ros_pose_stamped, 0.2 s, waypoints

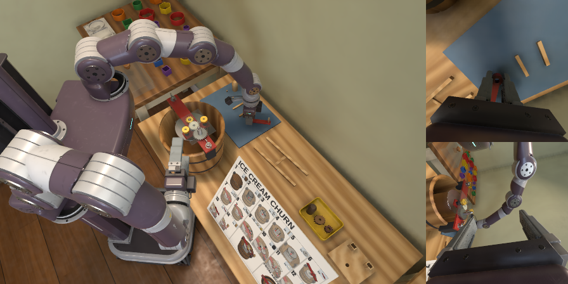R 331 -36 391, -6 100 0, 0 0 100, 94. L 519 325 45, 0 0 -100, 11 99 0, 23. Base. Camera 504 -405 1078, -11 50 -86, 99 9 -8
right_pose: {position: {x: 0.3307, y: -0.0357, z: 0.3914}, orientation: {x: 0.022, y: -0.706, z: -0.708, w: 0.022}}
right_gripper: {position: 0.0940}
left_pose: {position: {x: 0.5190, y: 0.3253, z: 0.0452}, orientation: {x: -0.053, y: -0.999, z: -0.001, w: 0.000}}
left_gripper: {position: 0.0228}
base: {forward: 0.0000, left: 0.0000, turn_left: 0.000}

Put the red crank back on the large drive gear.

right_pose: {position: {x: 0.3308, y: -0.0356, z: 0.3914}, orientation: {x: 0.022, y: -0.706, z: -0.708, w: 0.022}}
left_pose: {position: {x: 0.5174, y: 0.3239, z: 0.0625}, orientation: {x: -0.055, y: -0.998, z: -0.001, w: 0.001}}
left_gripper: {position: 0.0000}
